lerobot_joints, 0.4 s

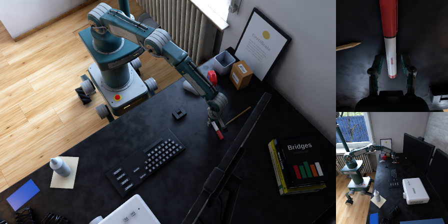R joints -19 70 50 -1 57 26, 678 219 14, 5 0 -100, -12 -99 -1, 34. Camera 1114 -317 1435, -38 24 -89, 54 84 0
{"j1.pos": -18.6, "j2.pos": 70.0, "j3.pos": 50.0, "j4.pos": -0.9, "j5.pos": 57.2, "j6.pos": 25.9, "grip.pos": 48}

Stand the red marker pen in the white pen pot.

{"j1.pos": -18.6, "j2.pos": 70.4, "j3.pos": 49.8, "j4.pos": -0.9, "j5.pos": 57.1, "j6.pos": 25.9, "grip.pos": 48}
